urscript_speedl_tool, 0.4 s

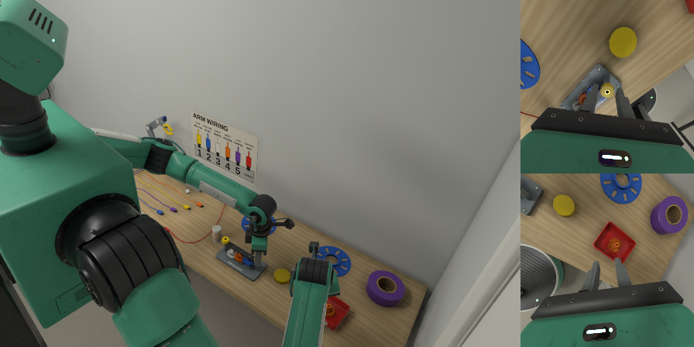R 203 835 584, 22 91 35, 96 -26 6, 29. L 40 895 769, 0 100 -1, -3 -1 -100, 33. Base. Camera 970, 3 59 81, 100 -5 0

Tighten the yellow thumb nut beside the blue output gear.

speedl(in_tool([0.000, 0.000, 0.000, 0.00, 0.00, 0.00]), a=5) # right
rq_move(189) # right
speedl(in_tool([0.000, 0.000, 0.001, 0.00, 0.00, -2.15]), a=5) # left
rq_move(178) # left
set_base([0.000, 0.000, 0.000])
